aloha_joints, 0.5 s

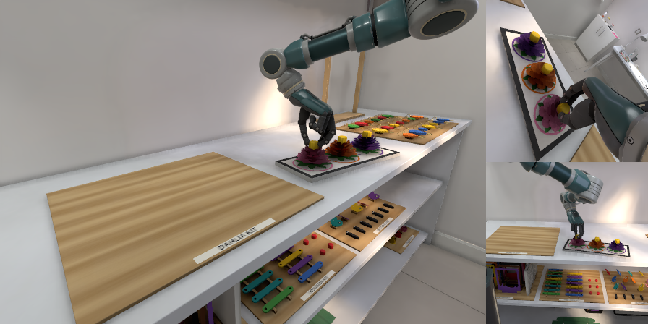R joints 11 62 -27 85 58 -111 172, 318 -482 79, -1 0 -100, -96 -28 1, 18, tips 15 29 125, 25 61 126, 6 64 125, -10 43 56, -22 41 51. Torso joints 812. Base. Camera 100 158 261, 54 -77 -35, -82 -57 -2
[0.189, 1.080, -0.475, 1.482, 1.008, -1.942, 2.999, 0.19, 0.015, 0.029, 0.125, 0.025, 0.061, 0.126, 0.006, 0.064, 0.125, -0.010, 0.043, 0.056, -0.022, 0.041, 0.051, 0.812, 0.000, 0.000, 0.000]

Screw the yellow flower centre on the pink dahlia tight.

[0.187, 1.081, -0.474, 1.483, 1.009, -1.943, 3.001, 0.24, 0.015, 0.027, 0.125, 0.024, 0.064, 0.126, 0.006, 0.067, 0.125, -0.010, 0.042, 0.057, -0.022, 0.041, 0.051, 0.812, 0.000, 0.000, 0.000]
